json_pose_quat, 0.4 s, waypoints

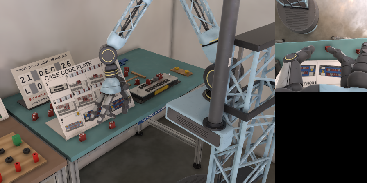R 359 353 76, -23 0 -97, -1 100 0, 40, tips 0 -33 176, 30 124 157, 0 30 178, -30 124 157. Base. Camera -608 1047 830, 67 -56 -48, -64 -77 0
{"arm": {"position": [0.359, 0.353, 0.076], "rotation": [0.117, 0.006, -0.993, -0.002], "gripper": 0.040, "thumb": [0.000, -0.033, 0.176], "index": [0.030, 0.124, 0.157], "middle": [0.000, 0.030, 0.178], "ring": [-0.030, 0.124, 0.157]}, "base": [0.000, 0.000, 0.000]}

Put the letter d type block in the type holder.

{"arm": {"position": [0.375, 0.510, 0.070], "rotation": [0.106, 0.002, -0.994, 0.000], "gripper": 0.039, "thumb": [0.000, -0.032, 0.176], "middle": [0.000, 0.031, 0.178]}}
